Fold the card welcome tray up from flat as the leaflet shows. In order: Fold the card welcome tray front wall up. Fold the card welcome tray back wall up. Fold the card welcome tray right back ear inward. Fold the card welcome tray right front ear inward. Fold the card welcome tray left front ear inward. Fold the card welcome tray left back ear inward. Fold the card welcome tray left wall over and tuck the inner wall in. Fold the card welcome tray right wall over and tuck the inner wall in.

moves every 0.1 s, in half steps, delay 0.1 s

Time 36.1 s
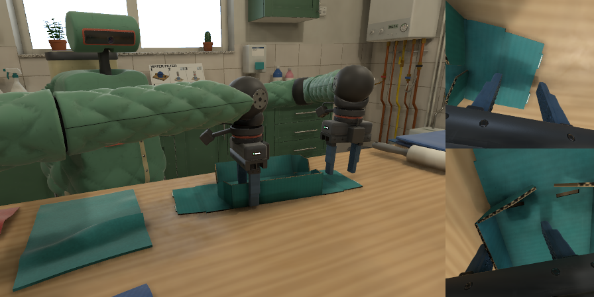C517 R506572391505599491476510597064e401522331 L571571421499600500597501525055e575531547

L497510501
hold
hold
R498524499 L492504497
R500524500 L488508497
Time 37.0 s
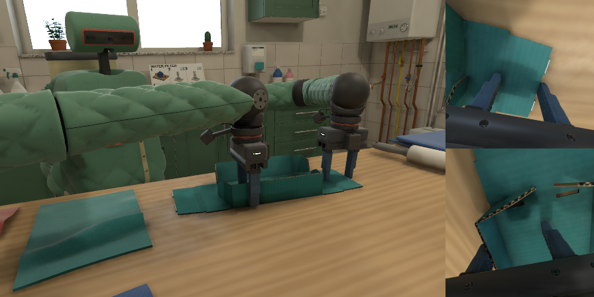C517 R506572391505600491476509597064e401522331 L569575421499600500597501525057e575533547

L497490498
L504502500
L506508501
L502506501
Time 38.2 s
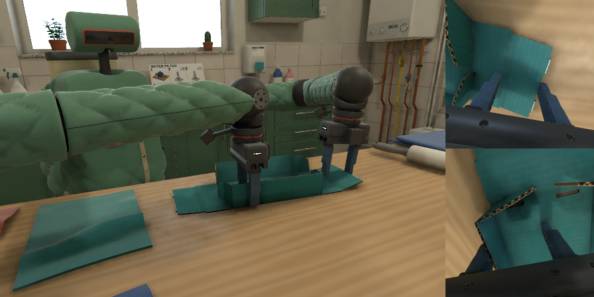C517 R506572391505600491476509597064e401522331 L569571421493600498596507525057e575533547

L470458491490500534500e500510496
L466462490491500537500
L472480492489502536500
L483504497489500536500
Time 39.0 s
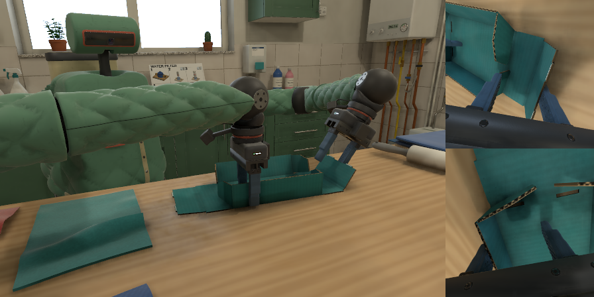C517 R506572391505600491476509597064e401523331 L562566419451586487583551522056e576542550

L471470494501500498500e501486484
L467456493504500490500
L456454491503500483500
L449464487506500480500
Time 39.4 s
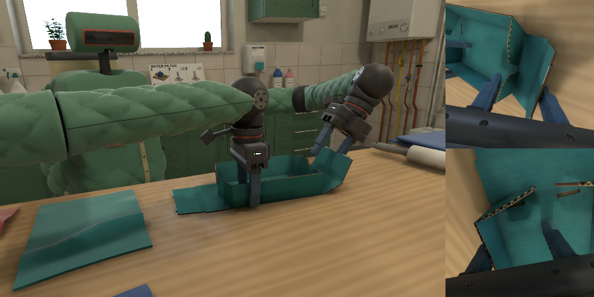C517 R507572391505600492476509597066e401522331 L557561418452587487584550522055e576539549

L444470484507500478500
L442478483507500478477
L447480483502500489500e498478466
L453480485499500502500
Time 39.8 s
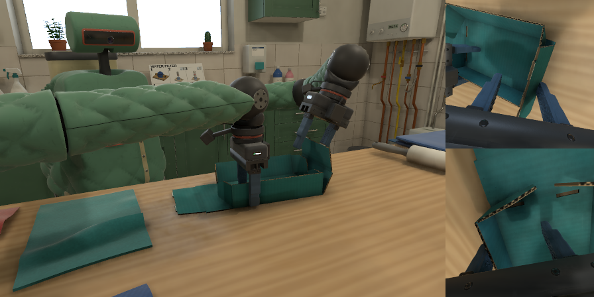C517 R506572391505600492476509597064e401522331 L546555415466594491590535524055e575532543

L461488490498500511500
L468498492496500514500
L469510493496500514500
L471518494498500511500
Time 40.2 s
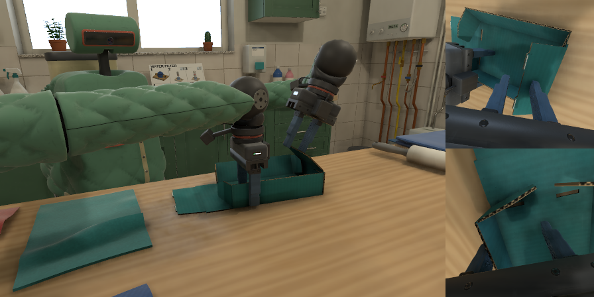C517 R506572391505600492476509597064e401523331 L538553412462592490589540523033e575532540

L477522495499500506500
L482526496
L488520497
hold
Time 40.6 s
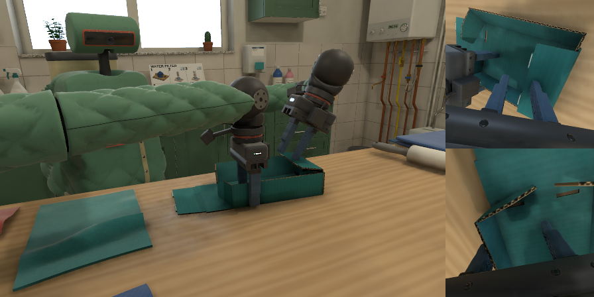C517 R506572391505600491476509597064e401523331 L535557412458590488587543523034e575535540

hold
hold
hold
hold
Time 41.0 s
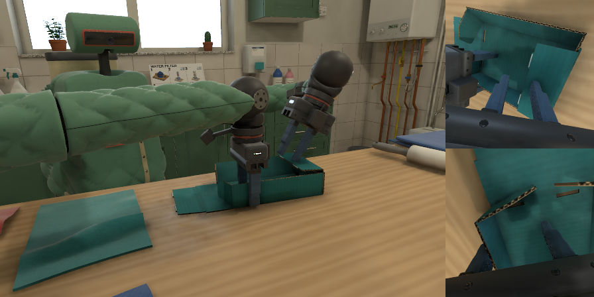C517 R506572391505600491476509597064e401523331 L535557412459590489587543523033e575535540

R500504500 L489508498
R501486498494502499540 L494508499
R503466492498502499500
R500450486506500499500
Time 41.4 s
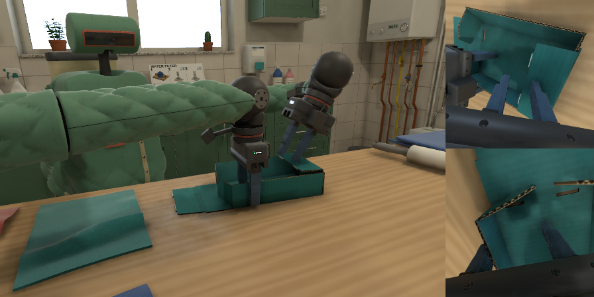C517 R507572391504599491476510597072e402522332 L535558411458590489587543523031e575535540

R495436490507500500500
R487432501504500500500
R469442523e493474503
R451462538
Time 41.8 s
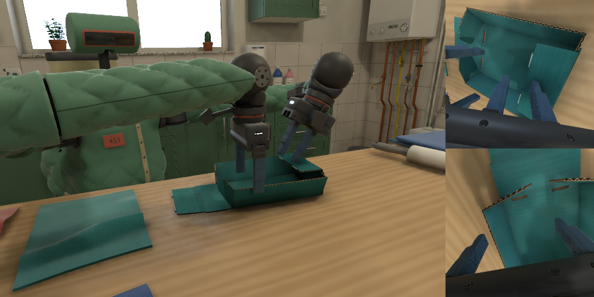C517 R506560390504600494476506597104e399518332 L535558411458590489587544523032e575535540

R433480536
R431496523
R455500512
R481500504
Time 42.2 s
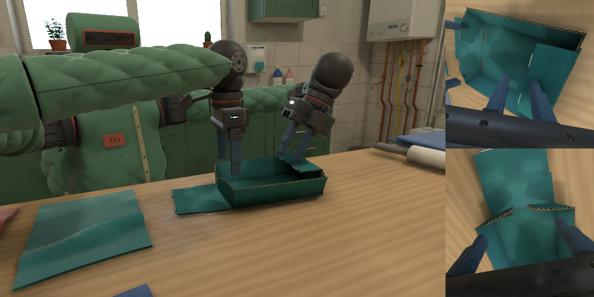C517 R494555396505600494476507597104e393515330 L535558411458590488587544523032e575535540

hold
hold
hold
hold
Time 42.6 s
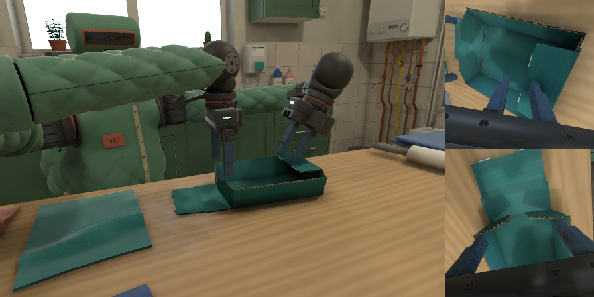C517 R492555397504600494476506597104e392515330 L535558411457590488587544523031e576535540

hold
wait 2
R497506498
R497514498
R496518500500498500500
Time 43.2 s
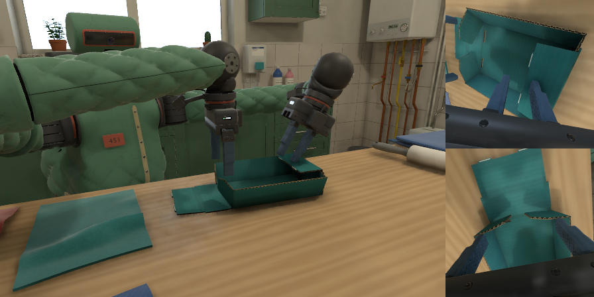C517 R492556397504600494476506597104e392515330 L535558411457590488587544523032e575535540

R497516501e506510499 L497502501500502500509
R497514501 L508484505501500494500
R498512499500500500474 L524466510505500484518
R502514501 L550462517506500475500e496464495
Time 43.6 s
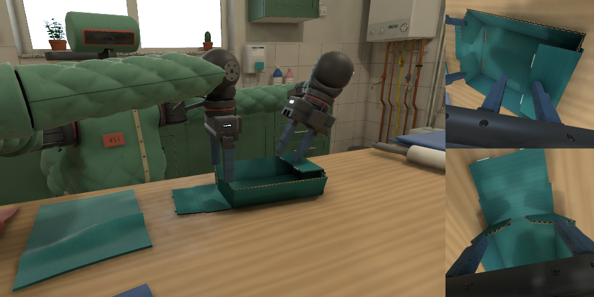C517 R492559397504600495475506597104e391516329 L536557412459590489587543523040e575534540

R506518501500500500460 L569468522508500472500
R510516504500500500475 L584478524507500474500
R511510505 L586486525506500480500e499486506
R510510504 L575492523
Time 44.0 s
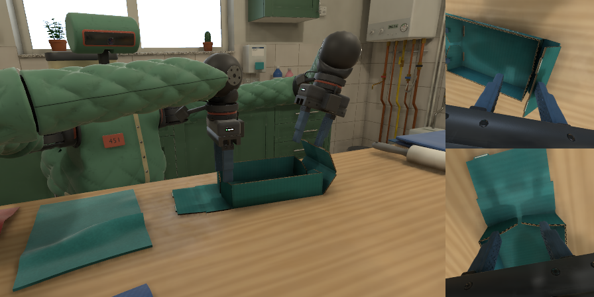C517 R493561397504600494475507597060e393517330 L550550416476597493594525524050e575527542

R505510503 L562496518
R503510502 L556500516500500500500
R503512502 L552498516499500502500
L545506514497500508500
